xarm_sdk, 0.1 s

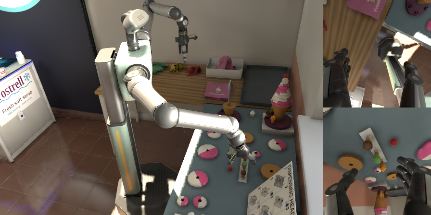R 575 -439 897, 28 33 -90, -77 64 0, 94, tips 0 -56 145, 23 54 147, 0 55 147, -23 55 147. L 347 320 1158, 0 0 -100, 0 -100 0, 126, tips 0 76 145, 23 -74 147, 0 -74 147, -23 -74 147. Base. Camera 255 -1429 1902, -5 83 -55, 100 0 -10
right.set_servo_cartesian([574.7, -438.8, 896.6, 179.9, 25.7, -129.8])
right.set_gripper_position(630)
right.move_thumb(0.0, -56.4, 144.7)
right.move_index(23.0, 54.5, 146.8)
right.move_middle(0.0, 54.9, 146.7)
right.move_ring(-23.0, 54.6, 146.7)
left.set_servo_cartesian([347.1, 319.7, 1158.2, 180.0, 0.2, -0.1])
left.set_gripper_position(850)
left.move_thumb(0.0, 75.7, 144.9)
left.move_index(23.0, -74.1, 146.5)
left.move_middle(0.0, -74.1, 146.5)
left.move_ring(-23.0, -74.1, 146.5)
base.move(0.0, 0.0, 0.0)

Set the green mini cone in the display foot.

right.set_servo_cartesian([575.5, -438.1, 892.5, 179.9, 25.7, -129.8])
right.set_gripper_position(621)
right.move_thumb(0.0, -55.4, 144.7)
right.move_index(23.0, 52.8, 146.8)
right.move_middle(0.0, 53.2, 146.7)
right.move_ring(-23.0, 52.9, 146.7)
left.set_servo_cartesian([347.1, 319.5, 1158.2, 179.9, 0.2, -0.1])
base.move(0.1, 0.0, 0.0)
